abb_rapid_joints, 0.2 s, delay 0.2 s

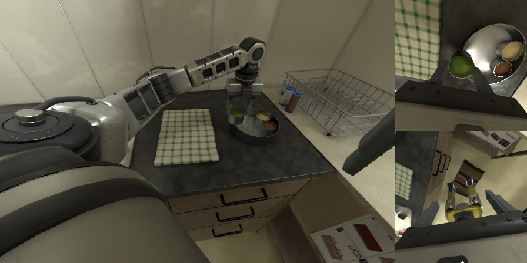R joints 120 25 -76 114 126 -101 96, 276 -49 1180, 0 0 -100, 0 -100 0, 110. L joints 70 40 -56 76 70 -106 76, 531 287 974, -1 0 -100, 74 -67 -1, 59. Torso joints 427. Base. Head 46 43. Camera 98 59 1305, 51 52 -68, 72 -70 0
T_ROB_R: MoveAbsJ [119.6,24.8,-76.2,114.0,125.9,-101.1,96.1], vmax, fine, tool0;
T_ROB_R: g_MoveTo 110.0;
T_ROB_L: MoveAbsJ [70.4,40.2,-56.0,75.5,69.9,-106.3,76.0], vmax, fine, tool0;
T_ROB_L: g_MoveTo 58.5;
Set_torso [426.7];
Set_base [0.0,0.0,0.0];
Set_head [45.8,43.1];

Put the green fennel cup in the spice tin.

T_ROB_L: MoveAbsJ [74.2,26.8,-58.4,64.5,66.6,-105.0,72.7], vmax, fine, tool0;
T_ROB_L: g_MoveTo 55.5;
